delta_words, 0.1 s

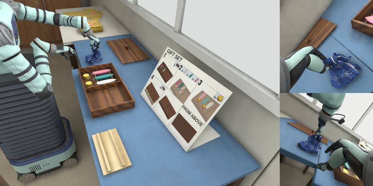R -435 590 1124, 30 88 37, 91 -38 18, 26, tips 12 13 105, 13 66 105, 5 37 62. L -311 600 1243, -23 97 -9, -88 -25 -41, 0, tips 13 -34 103, 14 -45 104, 5 -38 53. Base. Camera 677, 1 62 79, 100 -2 0

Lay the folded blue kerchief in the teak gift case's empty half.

R right 0 close 1t500500500i500500500m500500500 L right 9 down 17 away 4 tipnear 2 tipleft 5t501491497i501508497m500500500 B500500500
